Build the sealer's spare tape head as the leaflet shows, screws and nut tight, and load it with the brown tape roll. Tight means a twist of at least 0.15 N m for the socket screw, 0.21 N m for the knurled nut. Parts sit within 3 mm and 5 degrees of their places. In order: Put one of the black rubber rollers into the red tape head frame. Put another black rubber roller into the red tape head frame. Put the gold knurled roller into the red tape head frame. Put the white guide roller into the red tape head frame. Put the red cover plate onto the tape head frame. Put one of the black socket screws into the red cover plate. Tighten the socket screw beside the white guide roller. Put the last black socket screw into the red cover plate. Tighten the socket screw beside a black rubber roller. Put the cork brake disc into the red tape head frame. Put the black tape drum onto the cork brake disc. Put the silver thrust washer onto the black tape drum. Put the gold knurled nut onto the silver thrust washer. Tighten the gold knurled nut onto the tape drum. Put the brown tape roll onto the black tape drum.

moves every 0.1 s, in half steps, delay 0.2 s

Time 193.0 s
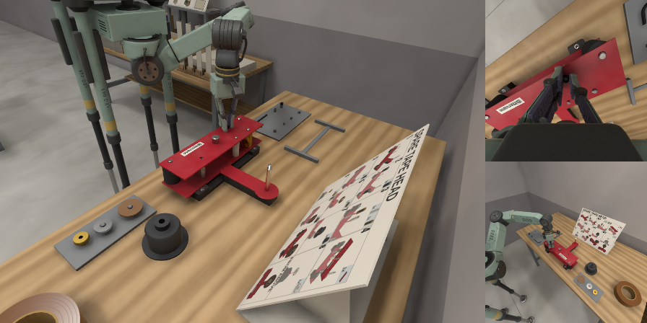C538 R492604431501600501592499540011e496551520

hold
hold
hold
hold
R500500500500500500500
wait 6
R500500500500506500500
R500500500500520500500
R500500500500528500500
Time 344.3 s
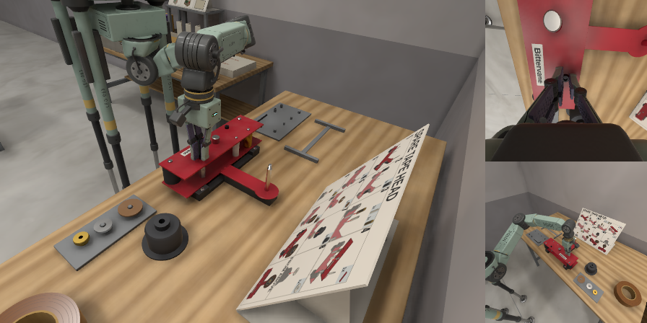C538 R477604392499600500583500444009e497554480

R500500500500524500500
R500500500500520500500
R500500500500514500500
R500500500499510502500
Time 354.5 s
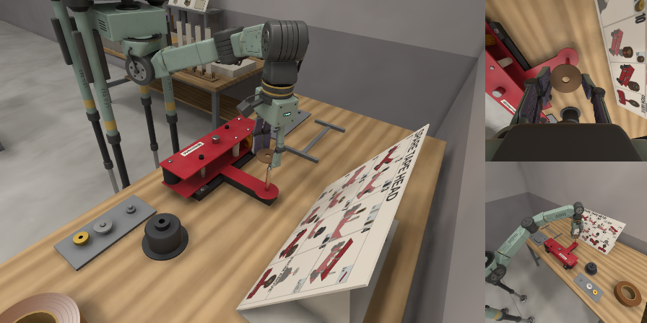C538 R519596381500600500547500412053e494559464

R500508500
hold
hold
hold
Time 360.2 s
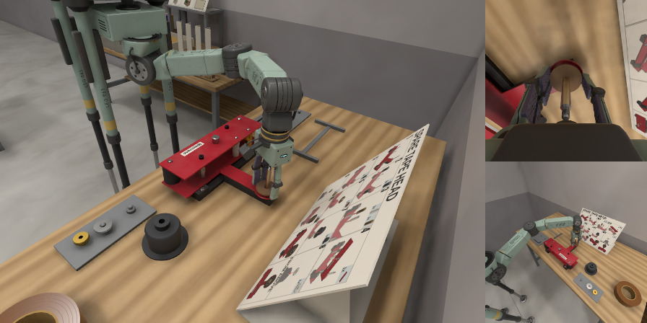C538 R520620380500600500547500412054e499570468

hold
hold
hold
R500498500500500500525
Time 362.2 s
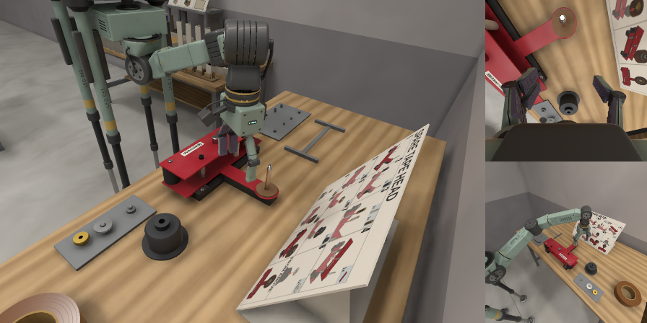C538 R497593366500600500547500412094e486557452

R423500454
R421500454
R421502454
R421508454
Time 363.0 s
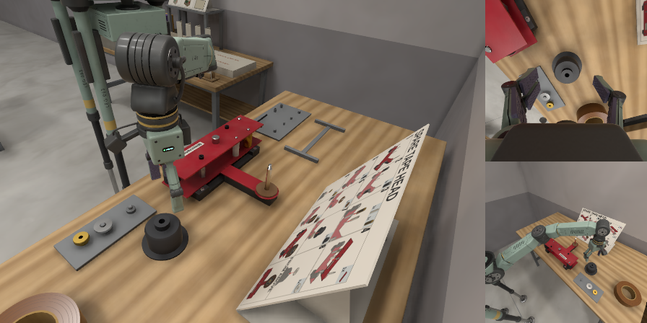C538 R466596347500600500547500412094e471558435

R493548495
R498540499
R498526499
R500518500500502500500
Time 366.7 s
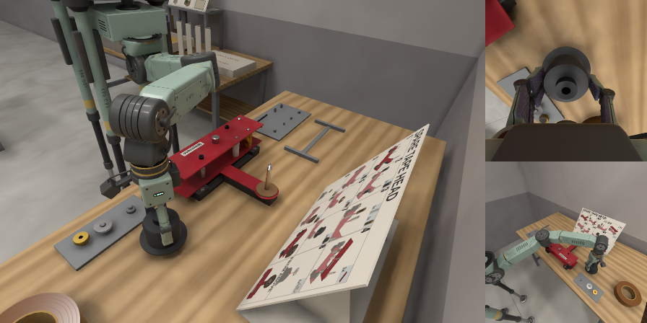C538 R462613344500600500547500412074e473566433

R501428503
R514424509
R528422516
R546434526
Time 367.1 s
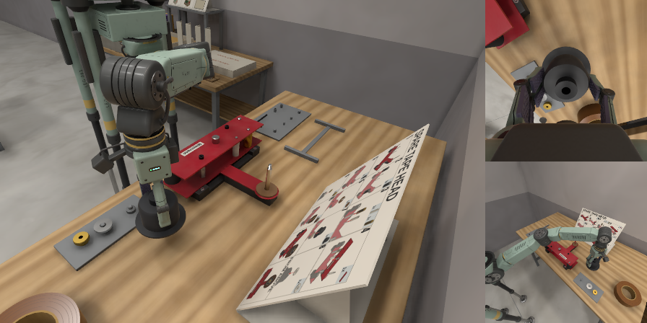C538 R463598345500600500547500412074e469559432

R563452537
R574472544
R577486546
R575496547
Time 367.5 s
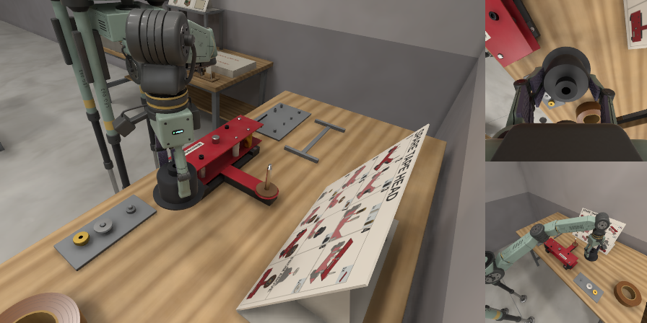C538 R474587351500600500547500412074e471555436

R573502546
R575502547
R577498546
R579498546
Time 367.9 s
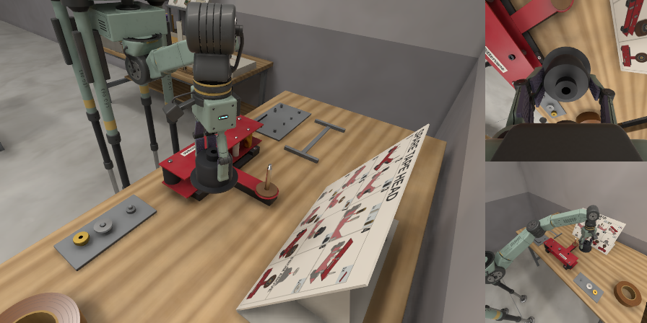C538 R492587363500600500547500411074e482554448

R575500545
R570500543
R562498541
R555500536
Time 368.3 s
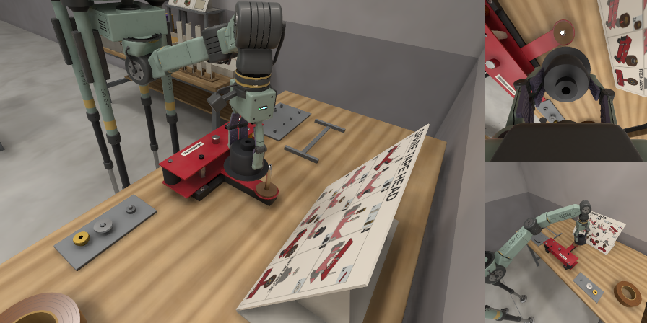C538 R507587372500600500547500412074e487554454

R546504531
R534512524
R520520515
R508520507
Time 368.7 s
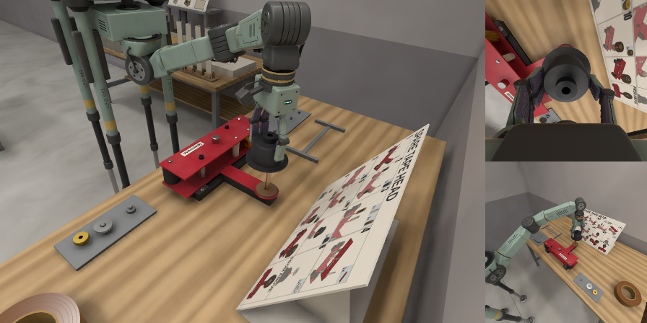C538 R519588380500600500547500412074e491555461

R504514501
hold
R500500500
hold
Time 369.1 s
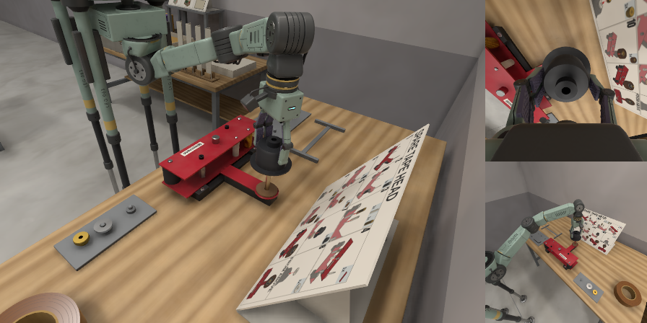C538 R520591381500600500547500412074e492557462

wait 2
R498502499
R498504499
R500508500
R499510502
R499510502
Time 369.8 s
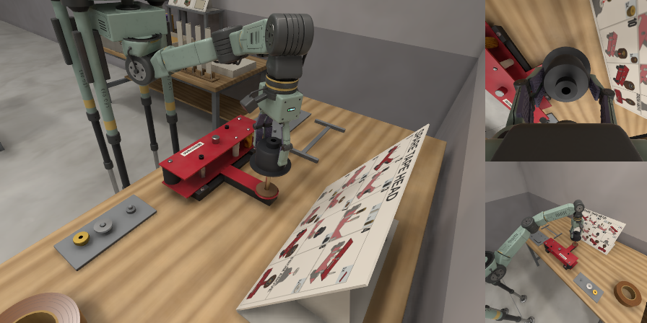C538 R520592380500600500547500412074e493557462

R500510500
R500512500
R498512499
R498510499
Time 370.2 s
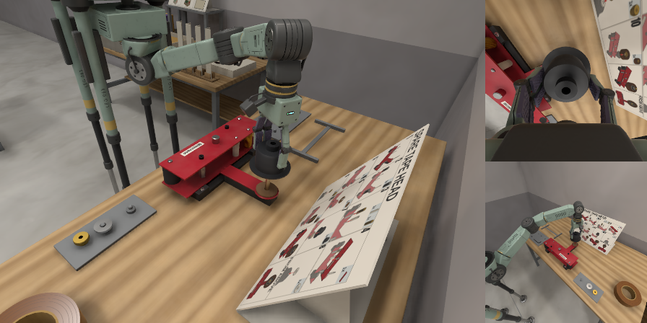C538 R520594381500600500547500412074e494558463

R500510500
R500510500
R498510499
R498510499
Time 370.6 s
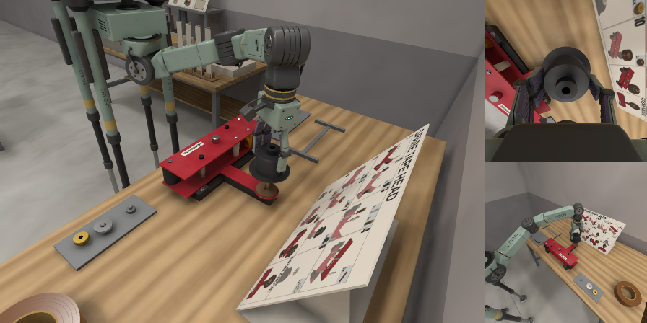C538 R520597381500600500547500412074e494559464

R500510500
R500510500
R500510500
R500510500
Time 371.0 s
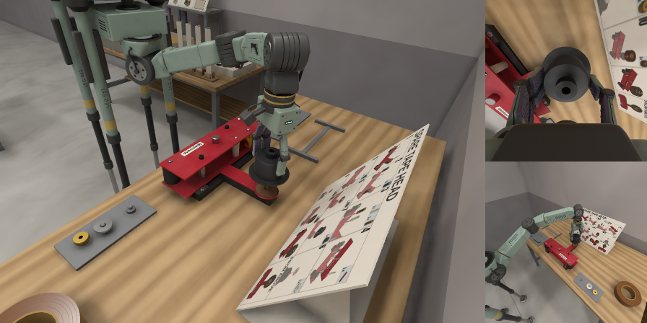C538 R520599381500600500547500412074e495561464

R500510500
R500508500
R500508500
R499510502
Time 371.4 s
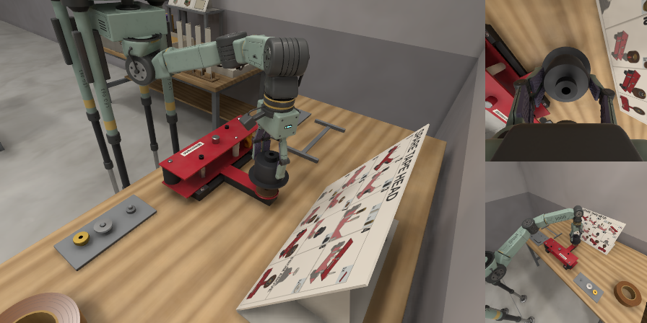C538 R520602380500600500547500412074e495562465

R499510502
R500508500
R500508500
R500510500
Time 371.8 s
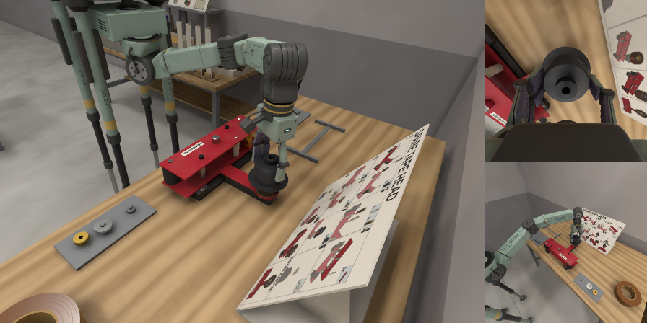C538 R520604381500600500547500412074e496563466

R500512500
R500512500
R500510500
R500508500
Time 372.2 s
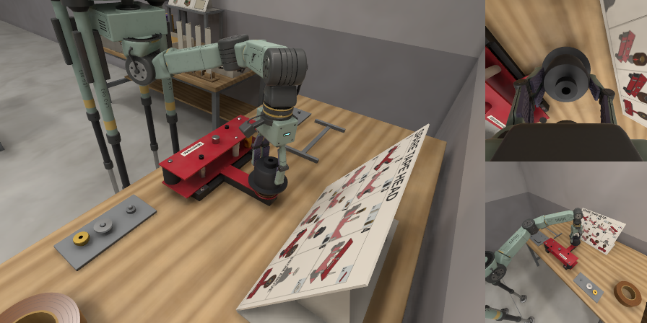C538 R520606381500600500547500412074e497564466

R499510502
R499510502
R500510500
R500510500
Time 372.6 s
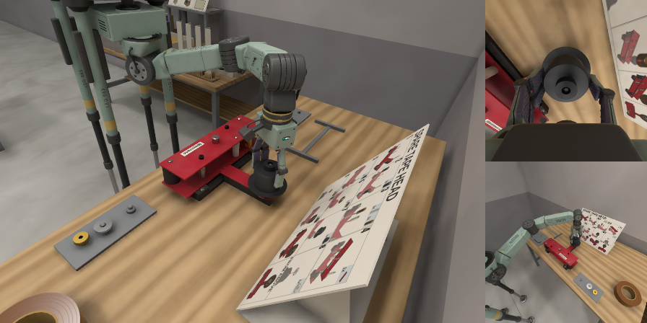C538 R520608381500600500547500412074e497565466

R500510500
R500510500
R500510500
R500510500
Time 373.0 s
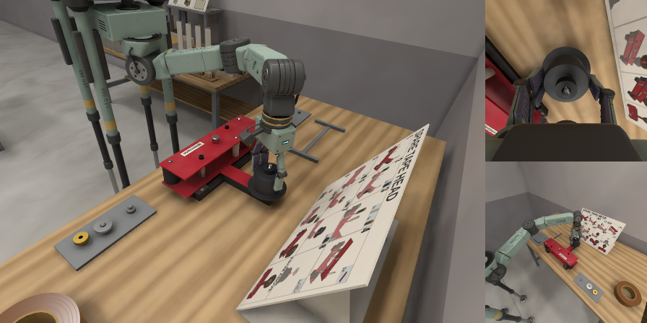C538 R520611381500600500547500412074e498566467

R500508500
hold
hold
R500500500
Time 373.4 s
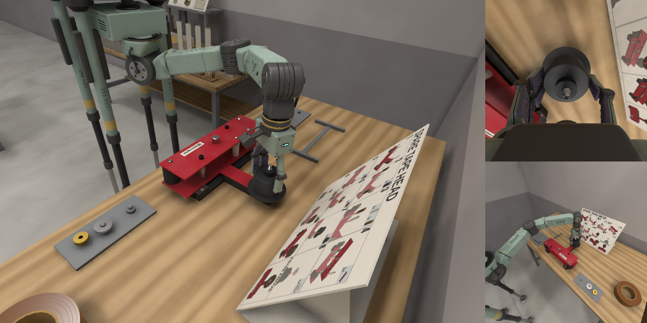C538 R520612381500600500547500412074e498567467

hold
hold
hold
R500502500500500500514
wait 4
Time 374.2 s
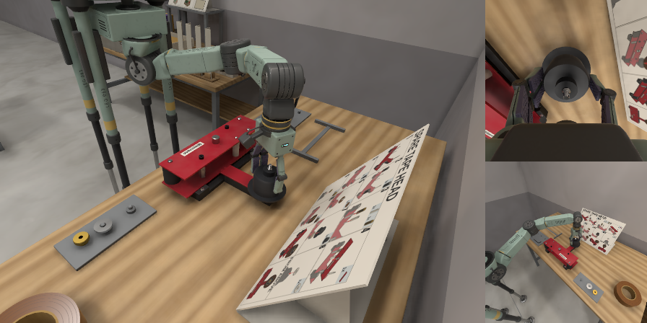C538 R520613381500600500547500412085e498567467

hold
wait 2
R500494500
R500486500
R499472497
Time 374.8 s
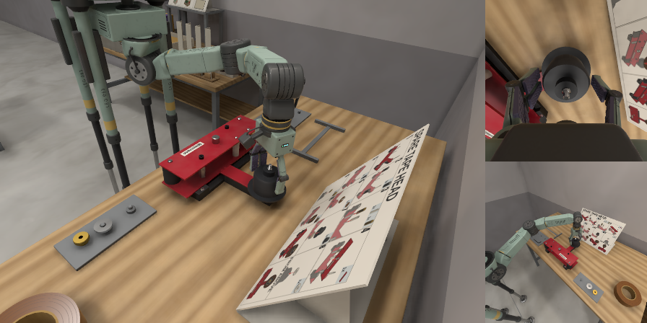C538 R520612381500600500547500412088e498567467

R499460497
R499446497
R492436497
R466446488
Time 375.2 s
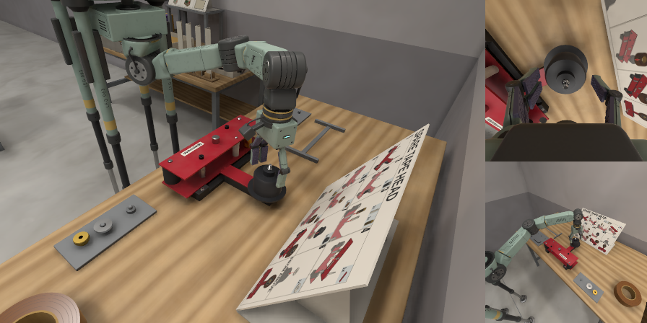C538 R520604380500600500547500412088e496563465

R443464480
R457482485
R485494495
hold
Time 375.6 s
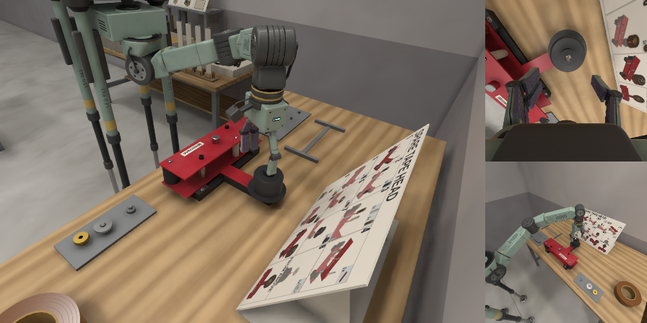C538 R511595377500600500547500411088e493558462

hold
hold
R462500487500500500466
R424500474
R409500469500500500500
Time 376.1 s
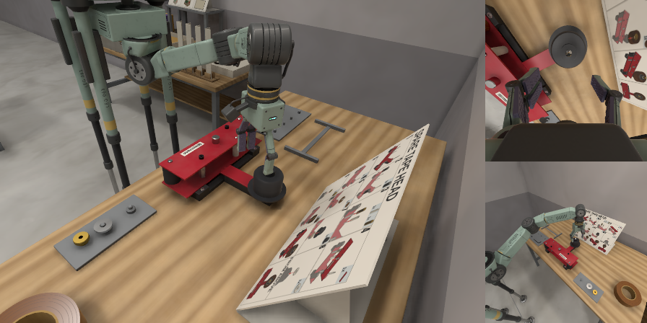C538 R511595377500600500547500412088e493558462

R409502469
R413502470
R410502471
R409500471
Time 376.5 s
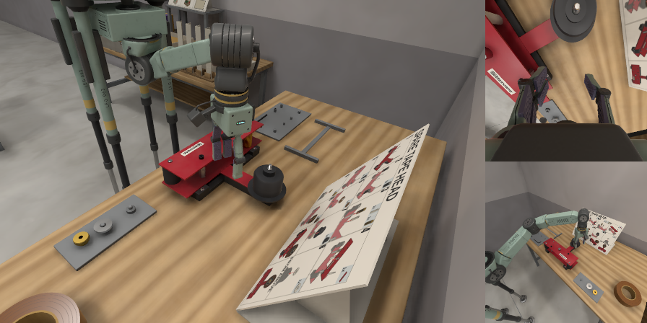C538 R491595370500600500547500412057e489557457

R409500471
R409502471
R407502470
R410498471
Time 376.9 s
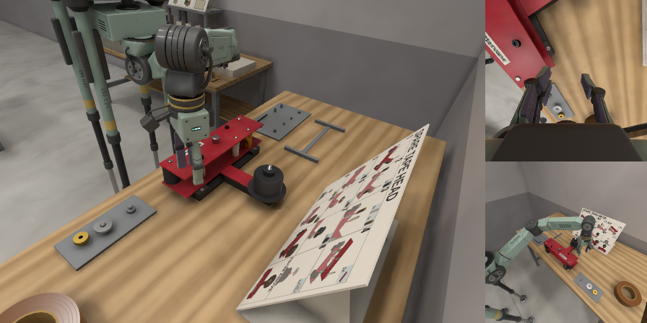C538 R471595364500600500547500412054e484556449

R410496471
R412498472
R410502471
R410510473
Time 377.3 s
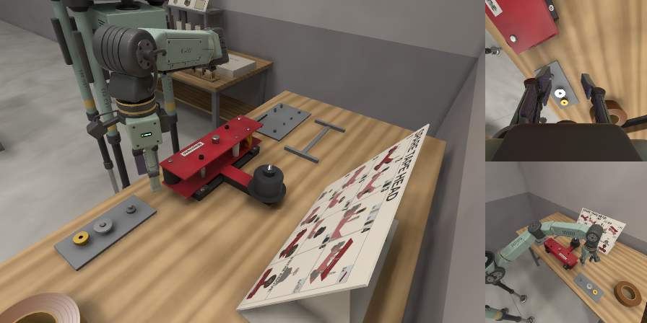C538 R451595357500600500547500412054e475555440

R414522474
R436542478
R453560482
R478564490
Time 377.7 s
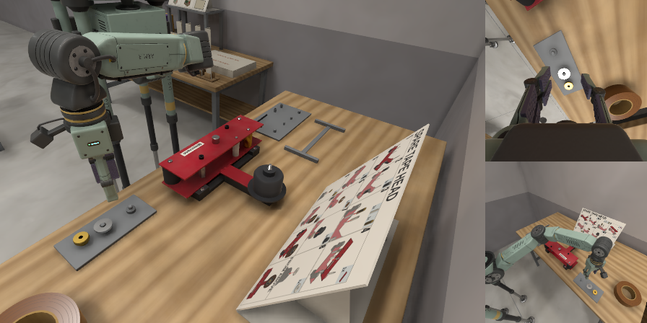C538 R434597352500600500547500412054e468556433

R491562495
R498548499
R500540500
R498526499
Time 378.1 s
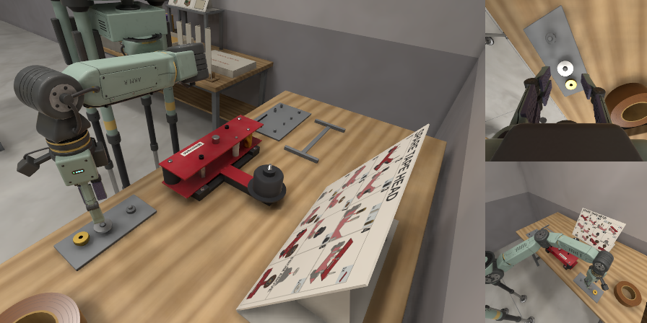C538 R428612349500600500547500412054e467563430

R500516500
R500508500
hold
hold
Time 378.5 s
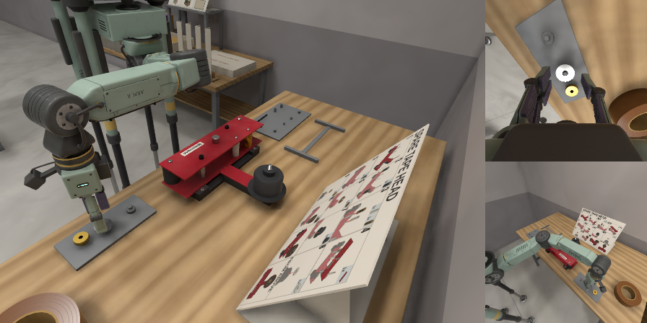C538 R428617349500600500547500412054e468565430

hold
R499508502
R499516504
R499524504
R499526502
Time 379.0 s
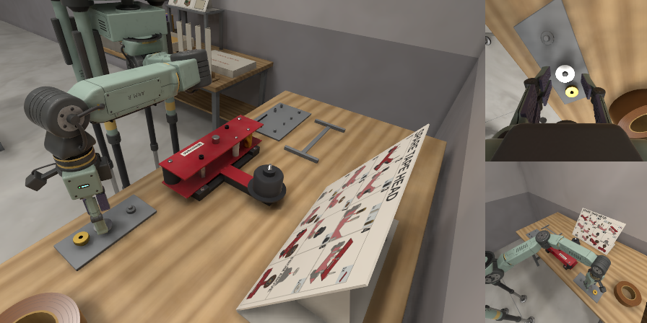C538 R427619349500600500547500412054e469566430

R500522500
R500514500
R500506500
hold
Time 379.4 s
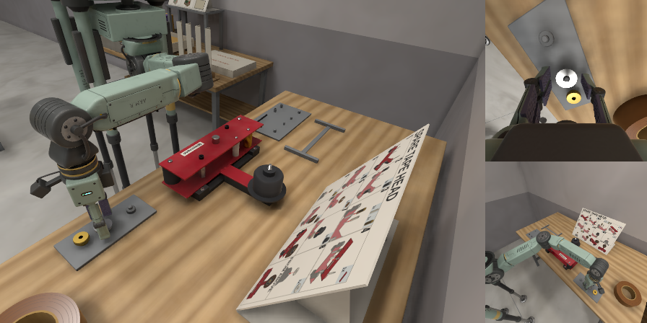C538 R427623350500600500547500412054e469567430

hold
R500500500500500500470
hold
hold
hold
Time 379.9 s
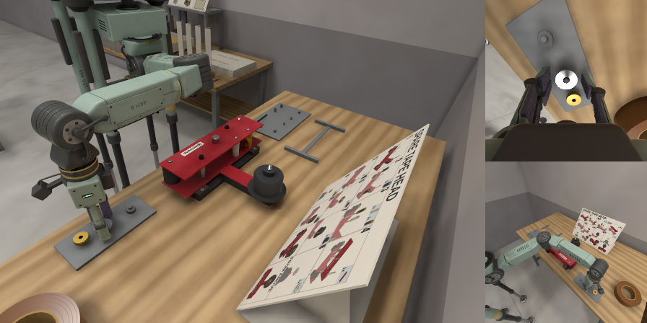C538 R427624350500600500547500412054e470568430

hold
hold
hold
hold
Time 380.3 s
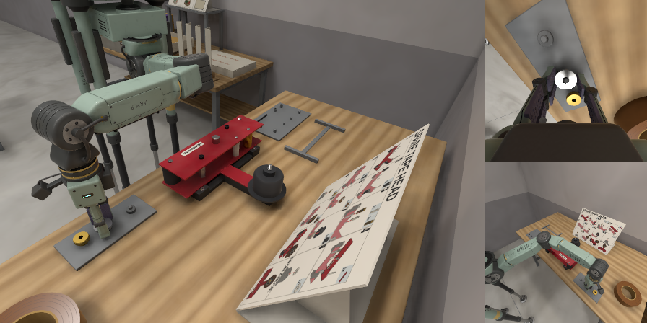C538 R427624350500600500547500412036e470568430

hold
hold
R500494500
R500486500
R498474499
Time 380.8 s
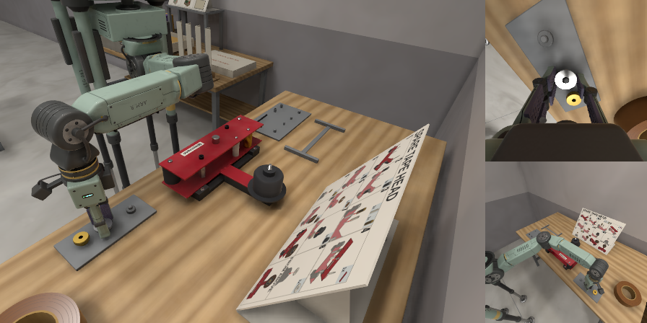C538 R427624350500600500547500412035e470568430

R498464499
R500454500
R502442501
R508432503
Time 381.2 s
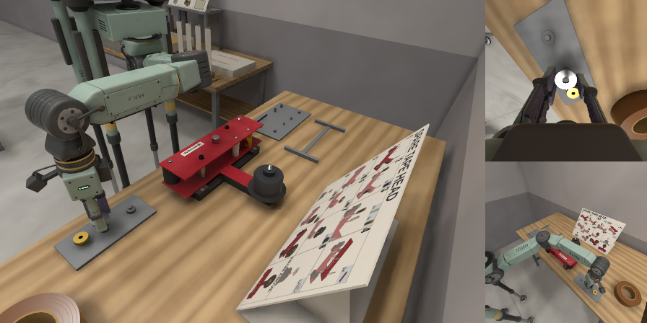C538 R427616350500600500547500412035e468564430

R519426507
R537430515
R556438521
R572460525
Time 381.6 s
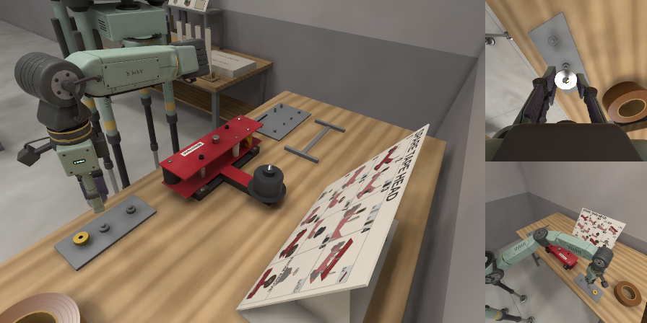C538 R432601351500600500547500412035e468557432

R582476526
R586492527
R587498530
R591498531
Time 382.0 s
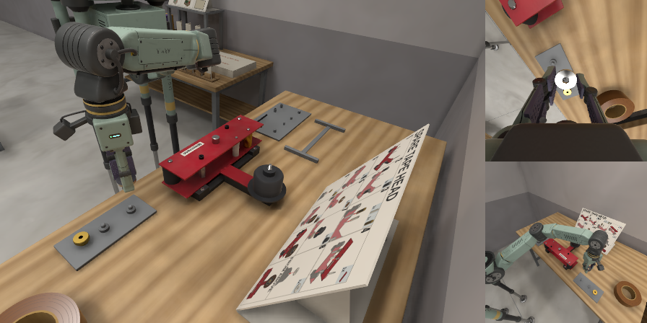C538 R449594357500600500547500412035e476555441

R591498531
R586500527
R588502526
R586502526
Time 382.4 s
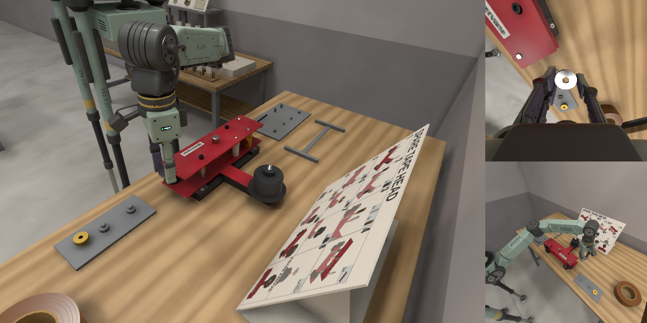C538 R466594363500600500547500412035e483555448

R590502527
R590500529
R587500530
R587500530
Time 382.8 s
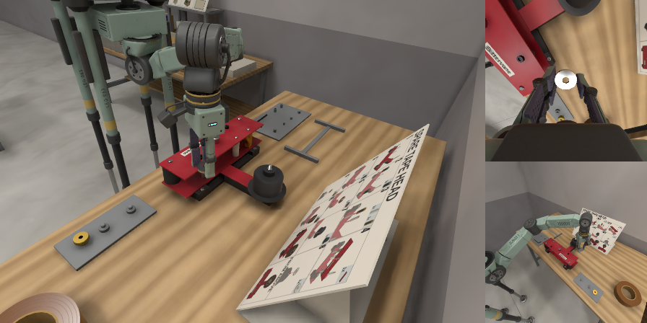C538 R488595370500600500547500412035e490557457

R587500530
R586500527
R576500524
R567500521
